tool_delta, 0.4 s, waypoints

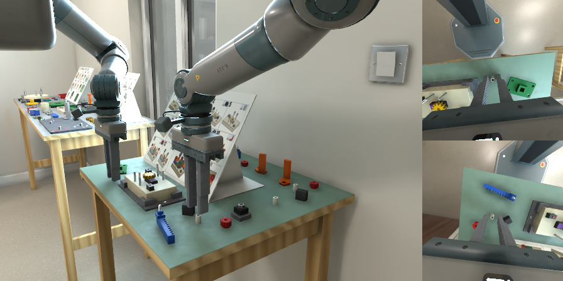R -31 322 667, 0 100 0, -60 0 80, 29. L -292 348 922, 0 100 0, -60 0 80, 23. Base. Camera 367, 0 25 97, 100 0 0

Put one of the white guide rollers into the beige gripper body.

R500500500499501500500 L500500496500500500485 B500500500
